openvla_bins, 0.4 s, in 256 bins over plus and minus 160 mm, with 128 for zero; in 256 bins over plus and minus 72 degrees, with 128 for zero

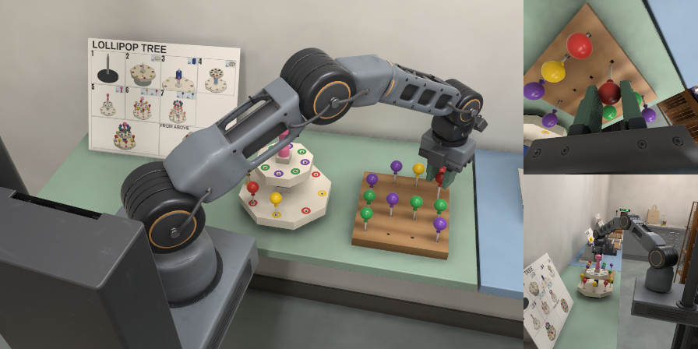R 386 5 1130, 5 77 64, 72 41 -55, 26. Base. Camera 894, -6 -74 -67

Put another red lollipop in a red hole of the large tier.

72 101 97 127 106 110 54 128 128 128
